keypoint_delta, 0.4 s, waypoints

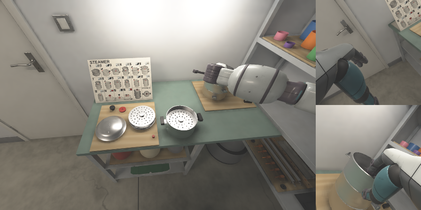R 377 490 688, 28 90 34, 58 -44 69, 26, tips 21 35 153, 33 81 154, 9 81 155. L -713 419 217, 0 100 0, 14 0 -99, 119, tips 21 14 152, 30 -130 154, 6 -130 154. Base. Head -8 47. Camera 682, 0 73 68, 100 0 0

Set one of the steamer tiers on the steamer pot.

R500500500507495507494504492t500506500i500496500m500494500 L500500500 B500500500
